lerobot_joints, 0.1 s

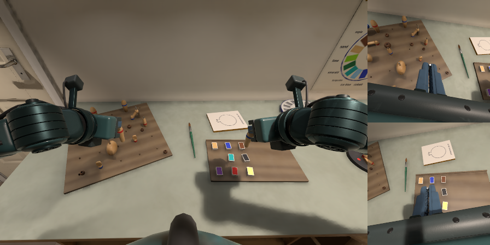R joints 63 62 -59 142 47 -84 64, 430 -190 202, 70 12 -71, 17 -99 0, 4. L joints 62 61 -62 141 39 -80 65, 451 188 203, 76 -12 -64, -16 -99 0, 4. Torso joints 368. Base. Head 0 41. Camera 114 0 503, 75 0 -66, 0 -100 0
{"right_j1.pos": 62.7, "right_j2.pos": 61.8, "right_j3.pos": -58.9, "right_j4.pos": 142.3, "right_j5.pos": 46.7, "right_j6.pos": -84.2, "right_j7.pos": 63.9, "right_grip.pos": 4, "left_j1.pos": 62.3, "left_j2.pos": 61.3, "left_j3.pos": -61.6, "left_j4.pos": 140.6, "left_j5.pos": 39.1, "left_j6.pos": -80.5, "left_j7.pos": 64.8, "left_grip.pos": 4, "t1.pos": 367.6, "forward.pos": 0.0, "left.pos": 0.0, "turn_left.pos": 0.0, "pan.pos": -0.1, "tilt.pos": 41.2}

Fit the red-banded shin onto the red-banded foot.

{"right_j1.pos": 62.7, "right_j2.pos": 61.8, "right_j3.pos": -58.9, "right_j4.pos": 142.2, "right_j5.pos": 46.7, "right_j6.pos": -84.2, "right_j7.pos": 63.8, "right_grip.pos": 0, "left_j1.pos": 61.7, "left_j2.pos": 62.3, "left_j3.pos": -61.3, "left_j4.pos": 143.4, "left_j5.pos": 39.0, "left_j6.pos": -81.4, "left_j7.pos": 66.0, "left_grip.pos": 0, "t1.pos": 367.6, "forward.pos": -0.1, "left.pos": 0.2, "turn_left.pos": 0.0, "pan.pos": -0.1, "tilt.pos": 41.2}
